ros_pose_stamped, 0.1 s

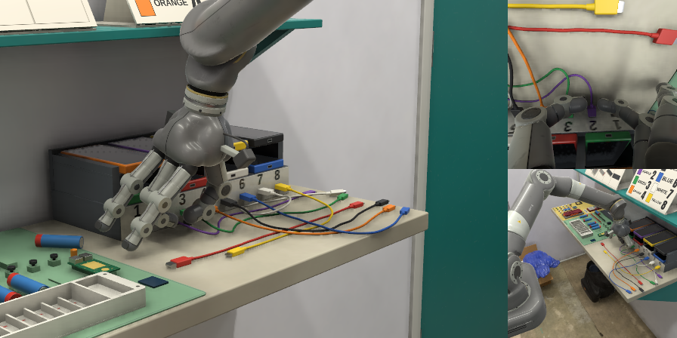R 693 343 19, 24 8 -97, -5 100 7, 15, tips 0 -20 158, 30 113 167, 0 18 160, -30 113 166. Camera -204 1060 352, 70 -68 -22, -70 -72 -1
pose: {position: {x: 0.6933, y: 0.3435, z: 0.0187}, orientation: {x: -0.020, y: 0.992, z: 0.039, w: 0.122}}
gripper: {position: 0.0152}
thumb: {thumb_x: 0.0000, thumb_y: -0.0205, thumb_z: 0.1579}
index: {index_x: 0.0303, index_y: 0.1125, index_z: 0.1665}
middle: {middle_x: 0.0000, middle_y: 0.0180, middle_z: 0.1602}
ring: {ring_x: -0.0303, ring_y: 0.1132, ring_z: 0.1660}

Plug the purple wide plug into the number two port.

pose: {position: {x: 0.6931, y: 0.3437, z: 0.0188}, orientation: {x: -0.020, y: 0.992, z: 0.039, w: 0.122}}
gripper: {position: 0.0148}
thumb: {thumb_x: 0.0000, thumb_y: -0.0204, thumb_z: 0.1580}
index: {index_x: 0.0303, index_y: 0.1239, index_z: 0.1578}
middle: {middle_x: 0.0000, middle_y: 0.0182, middle_z: 0.1601}
ring: {ring_x: -0.0303, ring_y: 0.1237, ring_z: 0.1579}
